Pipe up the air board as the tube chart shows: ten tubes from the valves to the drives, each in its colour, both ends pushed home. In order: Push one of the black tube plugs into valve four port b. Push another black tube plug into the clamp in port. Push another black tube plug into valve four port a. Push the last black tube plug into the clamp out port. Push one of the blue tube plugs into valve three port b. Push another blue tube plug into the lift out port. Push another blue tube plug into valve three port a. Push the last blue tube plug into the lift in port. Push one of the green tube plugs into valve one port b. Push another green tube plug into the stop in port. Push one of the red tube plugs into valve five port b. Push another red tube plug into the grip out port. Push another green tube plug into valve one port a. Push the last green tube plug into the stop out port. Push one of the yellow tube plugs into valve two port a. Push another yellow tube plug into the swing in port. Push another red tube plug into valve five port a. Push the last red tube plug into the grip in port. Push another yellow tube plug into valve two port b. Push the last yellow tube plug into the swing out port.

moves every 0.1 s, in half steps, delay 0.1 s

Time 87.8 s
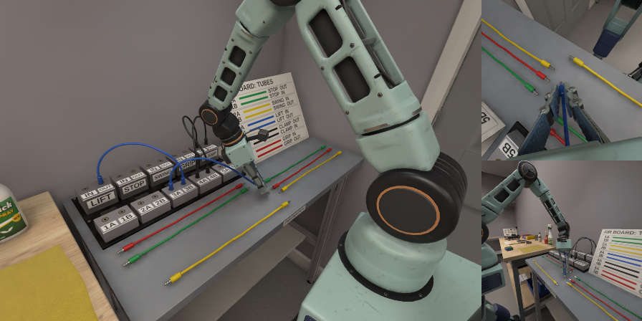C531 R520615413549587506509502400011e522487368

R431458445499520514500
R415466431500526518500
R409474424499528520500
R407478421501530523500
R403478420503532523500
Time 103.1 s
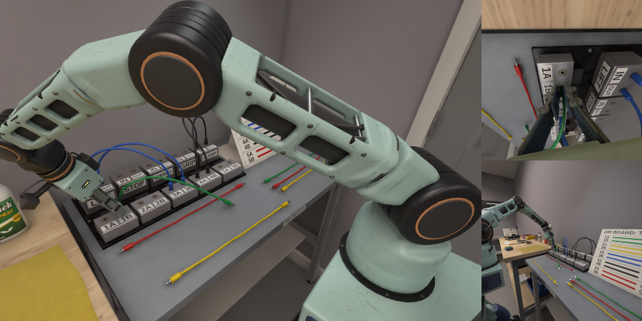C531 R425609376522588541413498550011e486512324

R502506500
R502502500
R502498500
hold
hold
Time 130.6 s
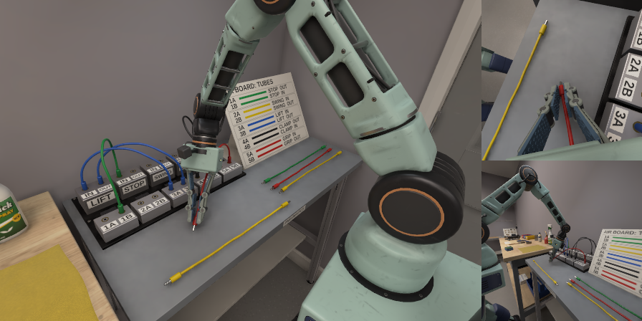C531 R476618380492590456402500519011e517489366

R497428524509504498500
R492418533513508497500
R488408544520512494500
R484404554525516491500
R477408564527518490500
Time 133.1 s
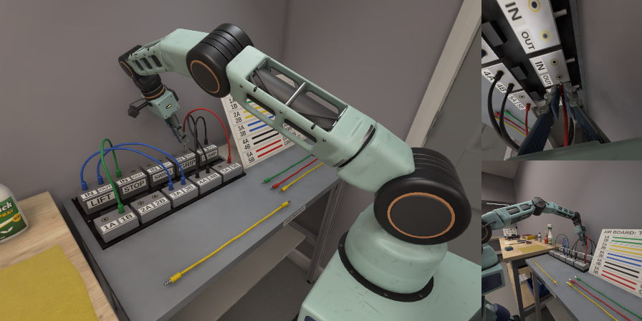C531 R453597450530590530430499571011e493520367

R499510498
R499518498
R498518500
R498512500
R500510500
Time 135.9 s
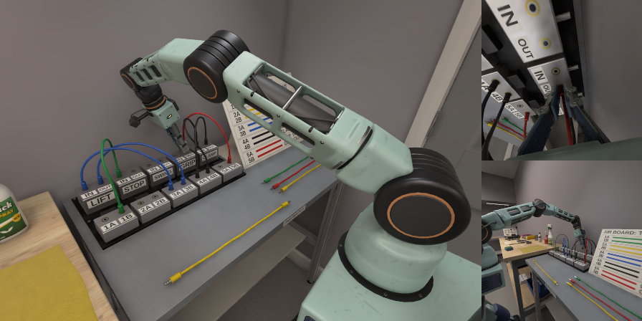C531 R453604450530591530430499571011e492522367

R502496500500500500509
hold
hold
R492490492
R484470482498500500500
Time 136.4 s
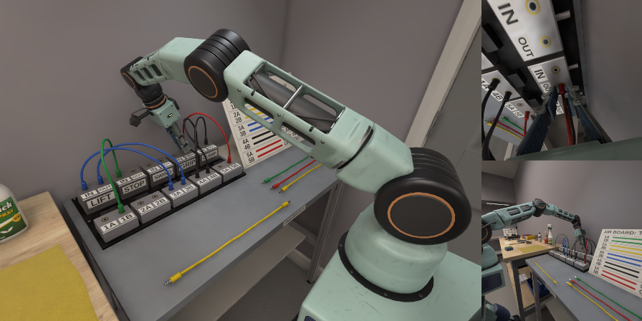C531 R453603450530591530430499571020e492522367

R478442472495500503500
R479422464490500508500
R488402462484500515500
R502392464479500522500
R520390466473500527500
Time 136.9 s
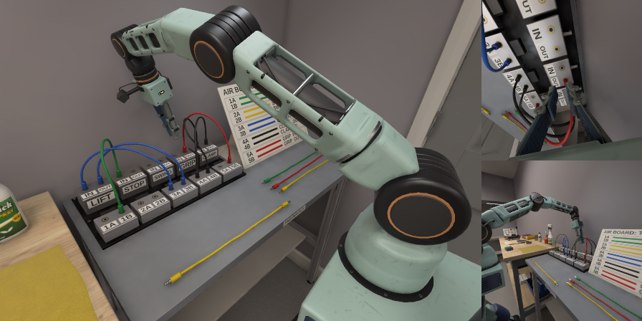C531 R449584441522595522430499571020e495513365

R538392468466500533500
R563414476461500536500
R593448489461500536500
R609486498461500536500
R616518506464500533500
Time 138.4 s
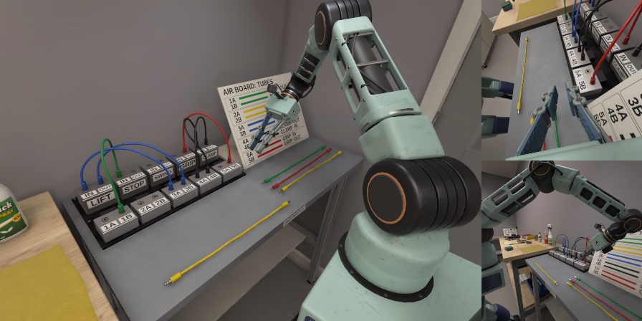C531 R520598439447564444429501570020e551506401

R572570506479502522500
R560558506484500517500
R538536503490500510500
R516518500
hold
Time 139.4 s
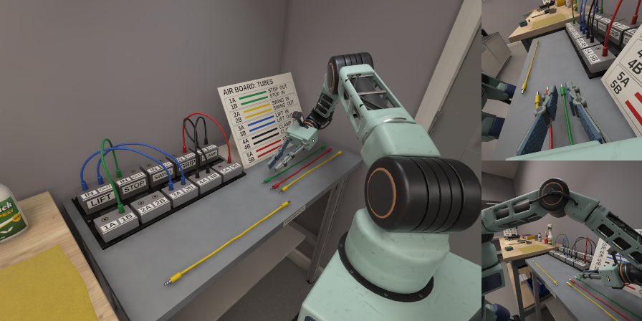C531 R534615439438545436429501570020e567532414

R484528482
R489520485
R493514488
R494512492
R495510495
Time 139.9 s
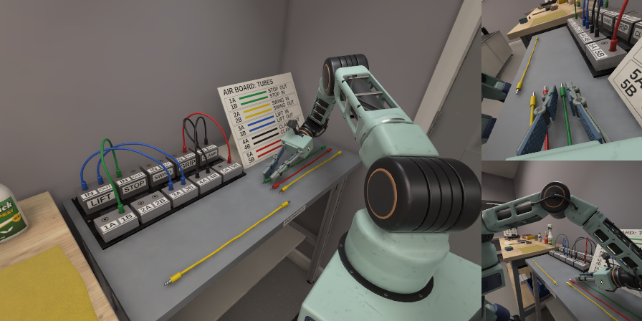C531 R531621435439545435428501569020e564533414

R497506497
R500502498
hold
hold
R500500500500500500480
hold
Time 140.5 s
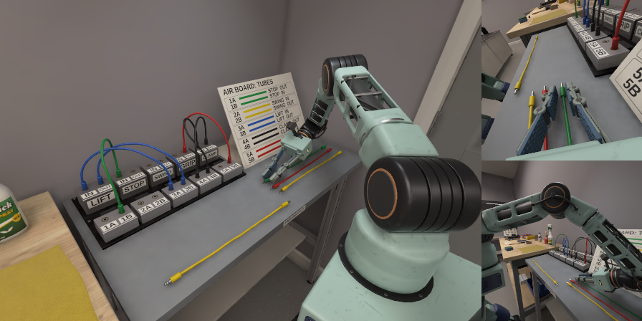C531 R531622434439545435428501569020e564533414

hold
hold
hold
hold
hold
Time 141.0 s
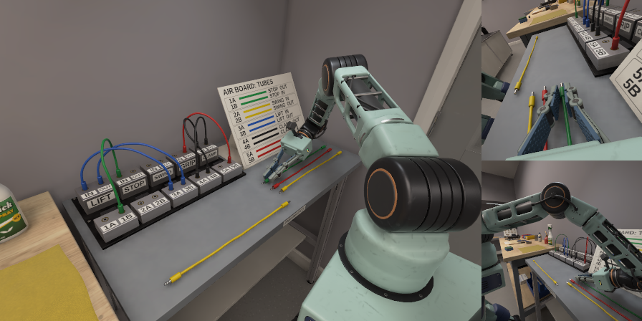C531 R531622434439545435428501569011e564533414

hold
R493480488508502494500
R484462474516502485500
R470454452522504476500
R458460435525506473500
R449464418525508471500
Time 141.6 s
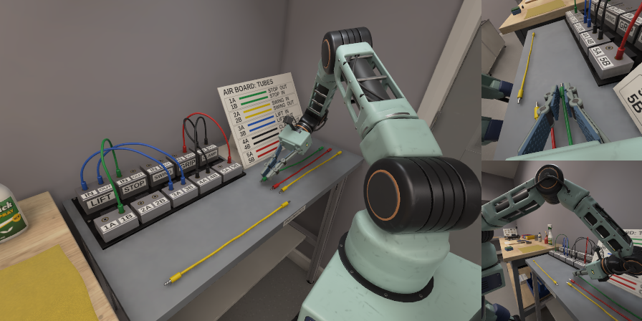C531 R527616429442557442430501571011e558515407

R442470406526508469500
R438476404526508469500
R436478405526508469500
R435480407523508470500
R433482409521506470500
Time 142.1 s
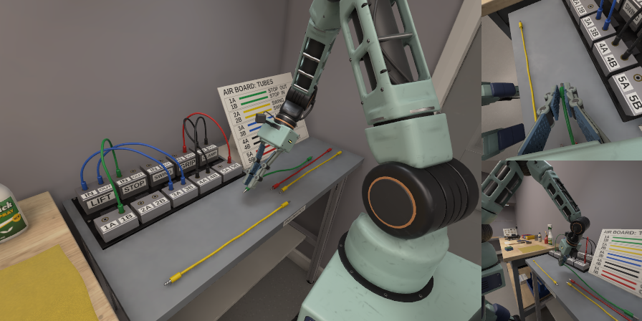C531 R511608405457583464437500577011e544481375

R430484412521506472500
R427484415521506472500
R425486417518506473500
R418488418518504473500
R413490423520502476500
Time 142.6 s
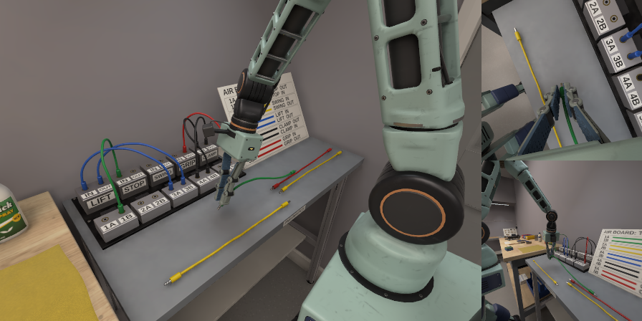C531 R491604381479597485442500581011e540470346

R409492424518502475500
R407494429518500475500
R404494435518496475500
R400496442518494475500
R396498451520490476500
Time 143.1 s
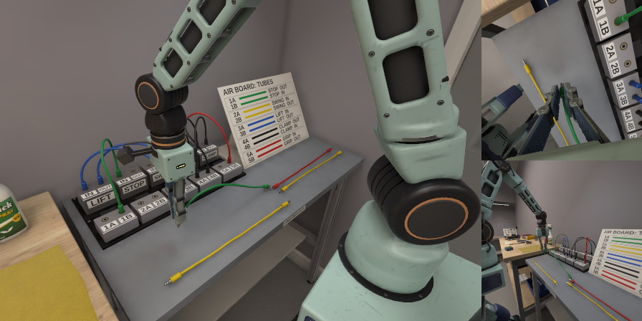C531 R466601362503600503441500581011e524475331

R389500464522486476500
R388500478521480478500
R387500501521474480500
R392502522519468482500
R415502540515468489500
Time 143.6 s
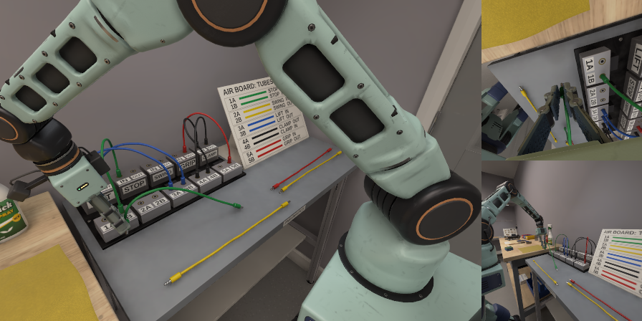C531 R435600354524594525429499570011e496497321

R439504552512472494500
R460504550507478497500
R472506543502484499500
R480508532500490500500
R487508522
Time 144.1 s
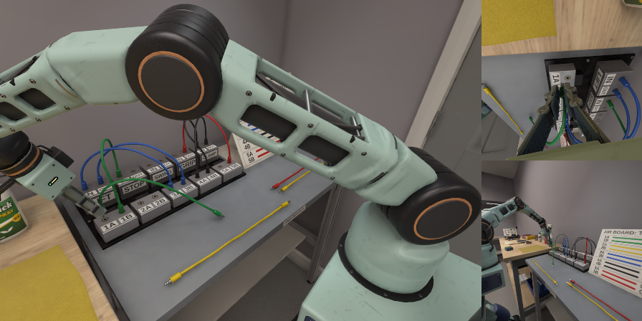C531 R419601365524589539415499552011e486513324

R491506510501498502500
R499502504502498500500
hold
hold
hold
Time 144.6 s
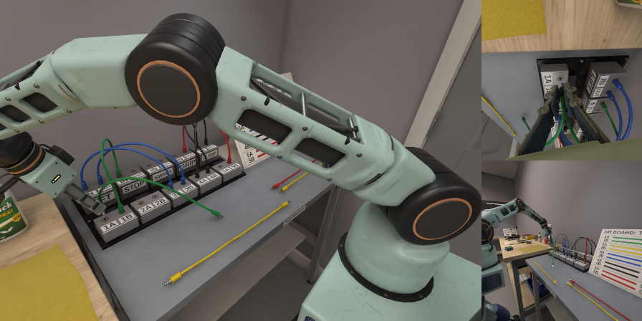C531 R418602368522589540414499550011e485514325

R500500500
hold
R500506500
R500516498
R500518498
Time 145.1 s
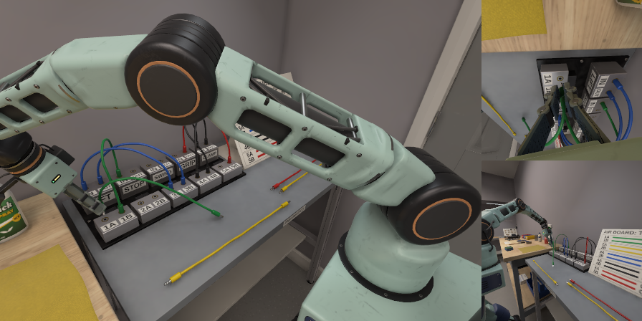C531 R418602368522589540414499550011e485515325

R498514500
R498510500
R500510500
R502512500
R502512500
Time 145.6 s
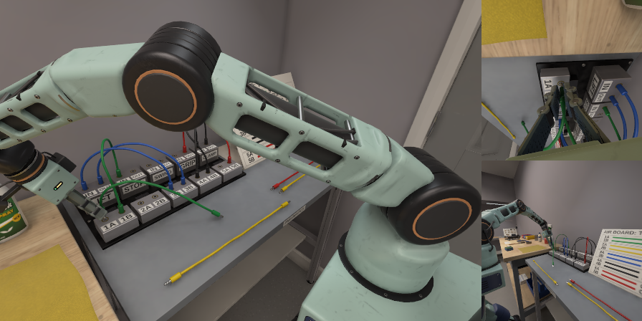C531 R418606368522589540414499550011e484516325

R500512500
hold
R502506500498500500500
hold
hold
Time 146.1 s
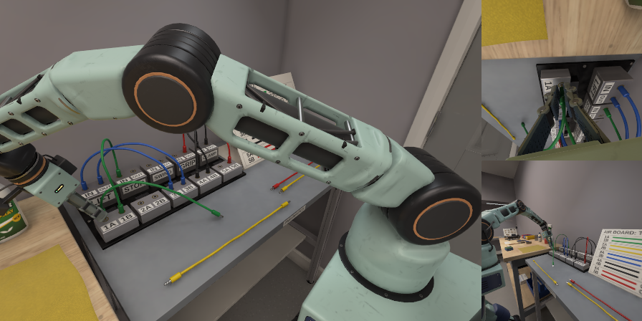C531 R418607368522589540413499550011e484517325

R502510500
R502518500
R502522500
R504526501
R504528501
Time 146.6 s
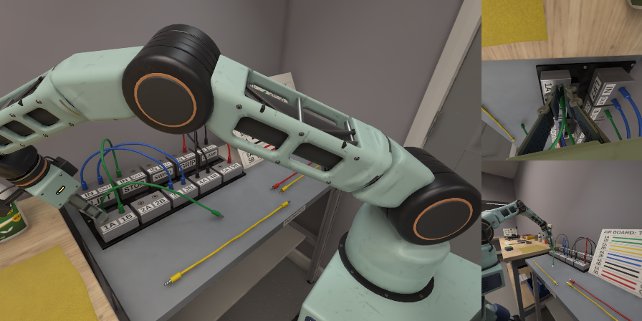C531 R418608368522589540413498550011e483517325

R504526501
R504524501
hold
R504518501
R502508500
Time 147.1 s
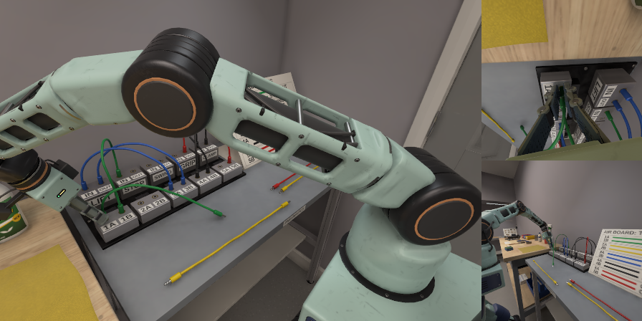C531 R418610368522589541413498550011e483518324

R502502500
R502498500
R502496500
hold
hold
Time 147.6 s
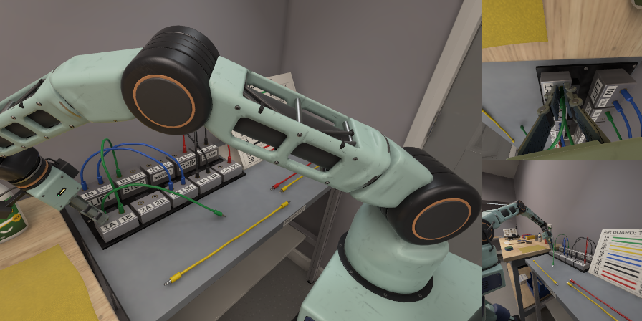C531 R418609368522589540413499550011e483517325

R500496500500500500510
R500498500500500498509
R500498500
hold
R499494498
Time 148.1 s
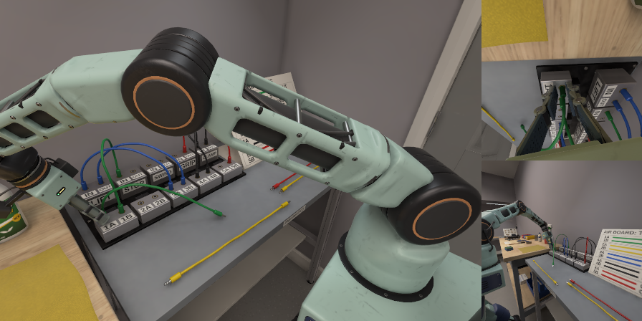C531 R418609368523589540413500550020e483518325

R495476485500498502500
R496456472497490503500
R517444469491474504500
R542442477484458507500
R560448487478448505500
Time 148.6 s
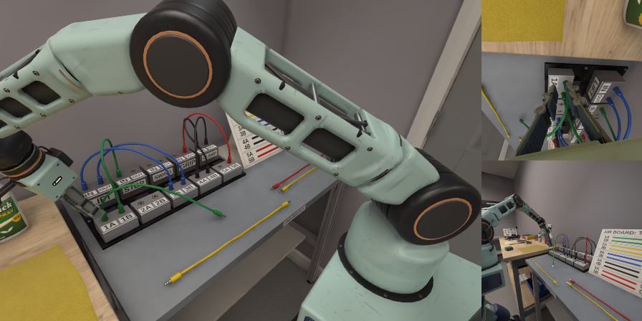C531 R420600363515591538407499538020e488508323

R569460493476442505500
R571470504475440500500
R574474509474442498500
R571482514475442494500
R572488519475442492500
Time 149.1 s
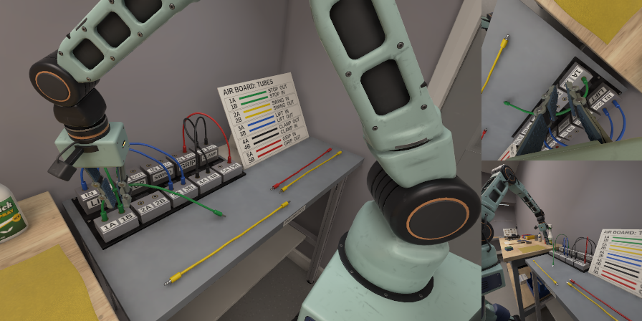C531 R439590363496598520401500484020e514481331

R569494520476442488500
R568498524476442486500
R564504525479442485500
R564508527479442483500
R563514529482440479500
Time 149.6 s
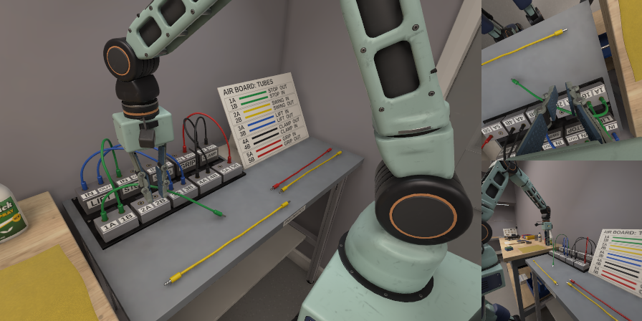C531 R457590369503600498425501434020e526475343

R560518532485440478500
R560524534487442476500
R558528534489442475500
R554534533492442473500
R550538532494442474500
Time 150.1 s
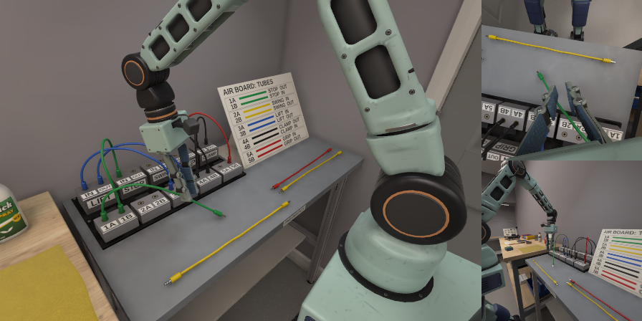C531 R474596378527596493471501404020e523479353

R546540533498444475500
R542542530501446476500
R533538524503456480500
R523528518503468486500
R512514509504482493500
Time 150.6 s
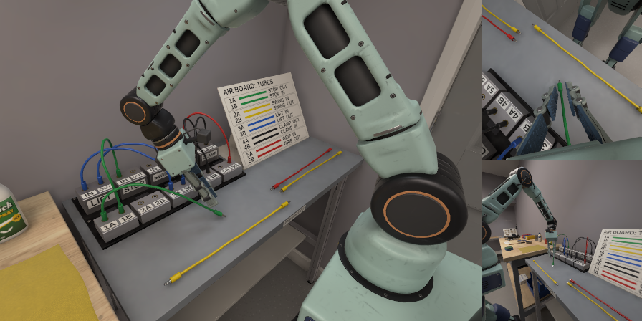C531 R485606385548588509518501402020e514486356

R503504503
R500500500
hold
R500506500500502500500
R503524503500506498500
R507540506500510498500
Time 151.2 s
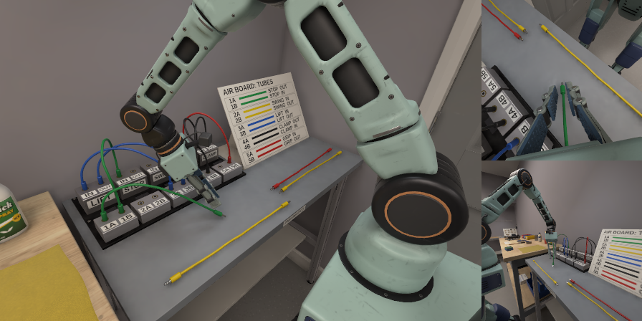C531 R486608386549586513523502403020e513488356

R505538505500508498500
R503530503
R502522500
R502518500
R501512502
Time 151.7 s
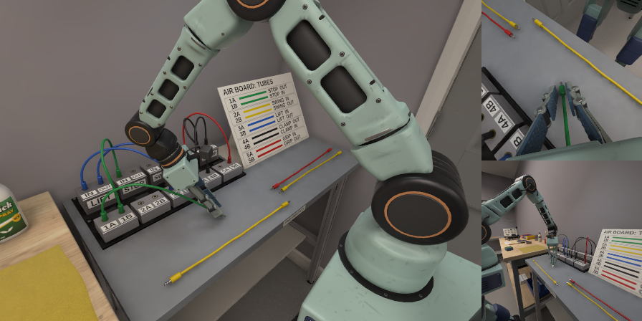C531 R487616387551585511518502402020e508493359

R501508502
R502504500
R500502500
hold
R500500500500502500480
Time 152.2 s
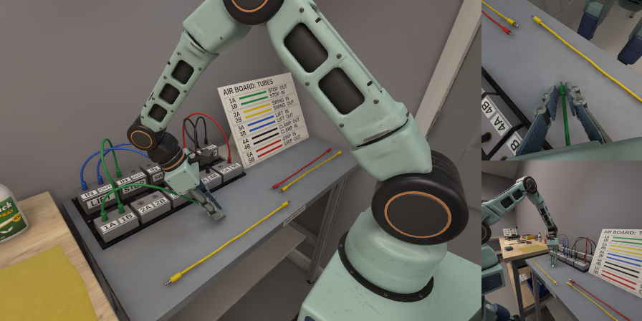C531 R487619388551586511518502402020e507494359

hold
hold
hold
hold
hold
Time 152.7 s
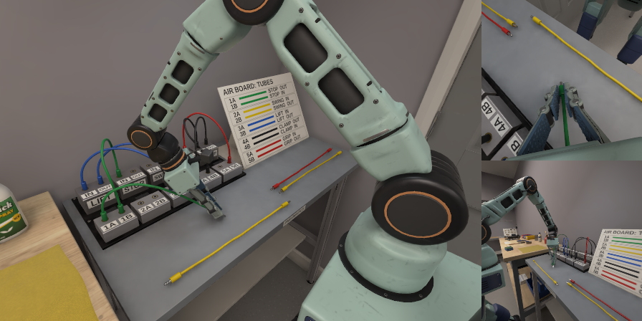C531 R487619388551586510517502401011e507494359

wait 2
R494474501500498502500
R487446505499496506500
R478422513497492512500
R472410522496488516500
R463402535493484521500
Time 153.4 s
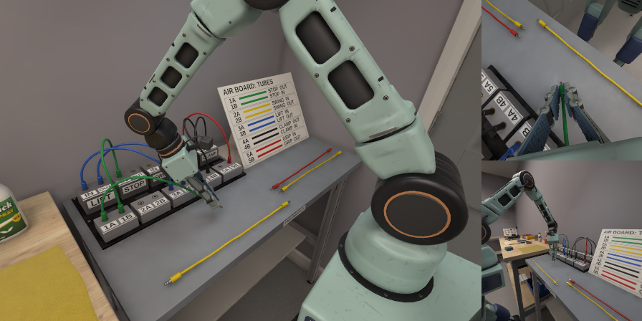C531 R485608389546588511520502402011e513488358

R455400543492480525500
R448406556489478528500
R440418566488476532500
R431436576486474534500
R423456583485474531500
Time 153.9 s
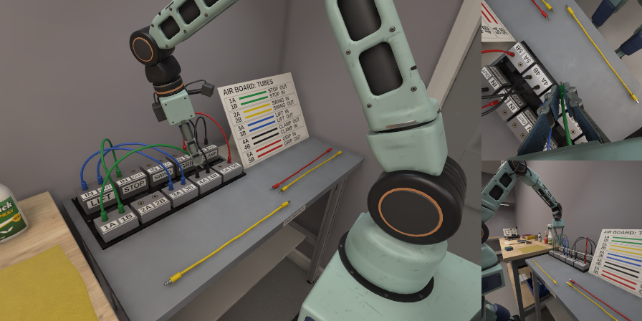C531 R472583402521597510538501408011e528478358

R421486586483474531500
R423516587483474531500
R435554577480472532500
R444580557479474530500
R429574523479480530500
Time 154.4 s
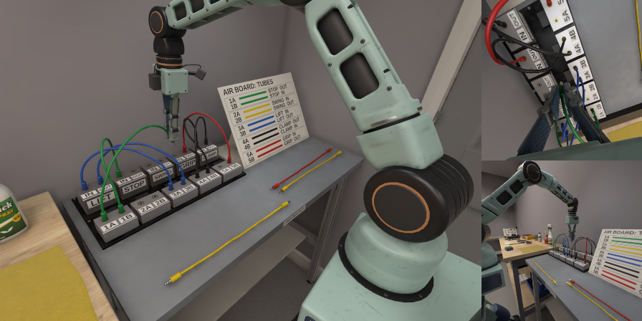C531 R453582424493600494561499421011e526491377

R408550491479486528500
R405528474483492521500
R416514470486496515500
R434510473491498512500
R454512479494500509500
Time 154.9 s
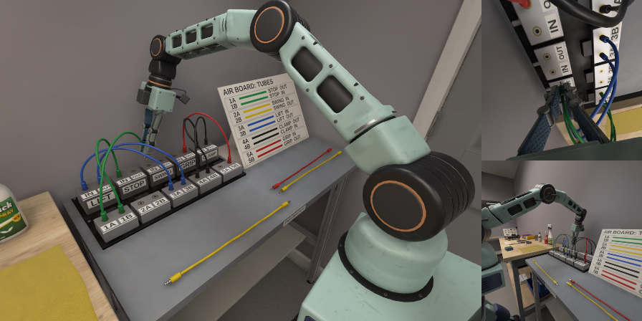C531 R431594424475594475570500429011e518511390

R471516485
R484520490498500501500
R493512494
hold
hold
